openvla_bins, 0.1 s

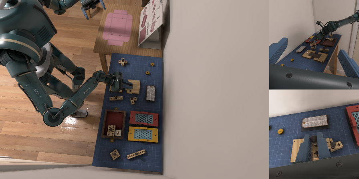R -28 -23 985, 80 23 56, 3 91 -42, 14. L -238 -471 965, 41 86 -30, -88 46 11, 110. Base. Camera 1016, 5 -43 -90

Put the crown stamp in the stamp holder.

121 144 121 128 129 130 22 128 128 128 128 128 128 255 128 128 128
